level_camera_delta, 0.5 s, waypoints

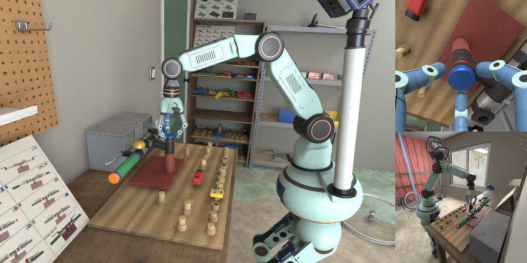R -91 342 914, -1 100 -1, -98 -1 18, 43, tips 0 -30 146, 26 14 145, -25 14 146. Base. Camera 1410, 2 34 94, 100 -5 0

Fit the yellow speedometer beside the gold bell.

R558483455500500500514t500493501i505504501m493504501 B500500500
